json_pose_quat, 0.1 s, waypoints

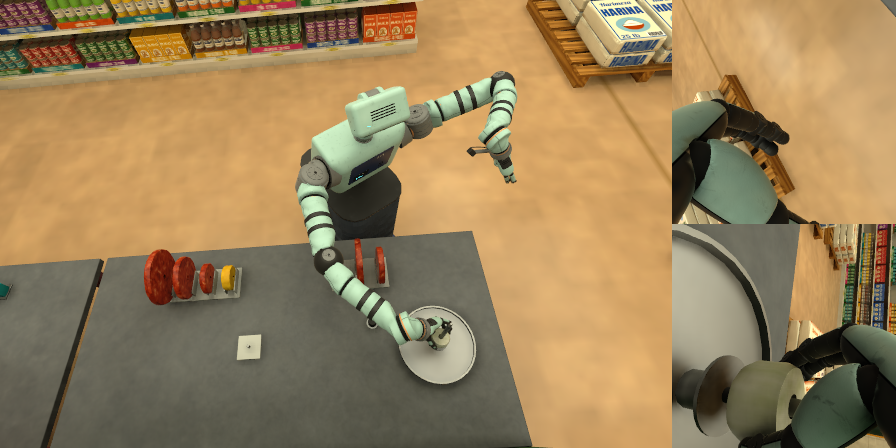R 738 -172 892, 56 12 -82, -22 97 -1, 51, tips 13 9 105, 20 75 107, 5 71 105. L 437 345 1037, -28 53 -80, -93 6 36, 75, tips 13 4 104, 19 -83 106, 5 -83 105. Base. Camera 822 -526 2051, -46 23 -86, 55 83 -6
{"right": {"position": [0.738, -0.172, 0.892], "rotation": [0.298, -0.110, 0.948, 0.027], "gripper": 0.051, "thumb": [0.013, 0.009, 0.105], "index": [0.020, 0.075, 0.107], "middle": [0.005, 0.071, 0.105]}, "left": {"position": [0.437, 0.345, 1.037], "rotation": [0.070, -0.613, 0.724, 0.307], "gripper": 0.075, "thumb": [0.013, 0.004, 0.104], "index": [0.019, -0.083, 0.106], "middle": [0.005, -0.083, 0.105]}, "base": [0.000, 0.000, 0.000]}

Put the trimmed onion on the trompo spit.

{"right": {"position": [0.739, -0.172, 0.872], "gripper": 0.037, "thumb": [0.012, 0.022, 0.104], "middle": [0.005, 0.058, 0.103]}, "left": {"rotation": [0.069, -0.614, 0.722, 0.310], "thumb": [0.012, 0.005, 0.105]}}
